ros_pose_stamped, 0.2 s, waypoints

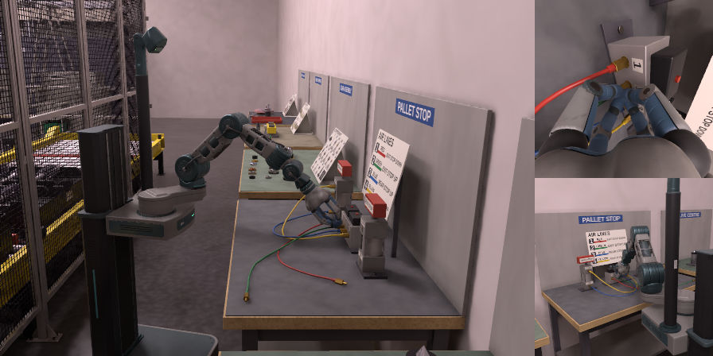R 772 71 71, 67 3 -75, 56 -68 47, 6, tips 0 -15 157, 6 0 156, 0 10 158, -9 0 158. Base. Camera 891 -1670 670, -21 95 -24, 97 22 1
pose: {position: {x: 0.7716, y: 0.0712, z: 0.0706}, orientation: {x: 0.854, y: 0.378, z: 0.333, w: 0.129}}
gripper: {position: 0.0061}
thumb: {thumb_x: 0.0000, thumb_y: -0.0152, thumb_z: 0.1570}
index: {index_x: 0.0057, index_y: 0.0000, index_z: 0.1558}
middle: {middle_x: 0.0000, middle_y: 0.0099, middle_z: 0.1581}
ring: {ring_x: -0.0091, ring_y: 0.0000, ring_z: 0.1577}
base: {forward: 0.0000, left: 0.0000, turn_left: 0.000}

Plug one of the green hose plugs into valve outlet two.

pose: {position: {x: 0.7856, y: 0.0758, z: 0.0707}, orientation: {x: 0.851, y: 0.378, z: 0.341, w: 0.131}}
gripper: {position: 0.0000}
thumb: {thumb_x: 0.0000, thumb_y: 0.0168, thumb_z: 0.1340}
index: {index_x: -0.0357, index_y: 0.0000, index_z: 0.1160}
middle: {middle_x: 0.0000, middle_y: -0.0360, middle_z: 0.1142}
ring: {ring_x: 0.0358, ring_y: 0.0000, ring_z: 0.1148}
base: {forward: 0.0001, left: 0.0000, turn_left: 0.000}
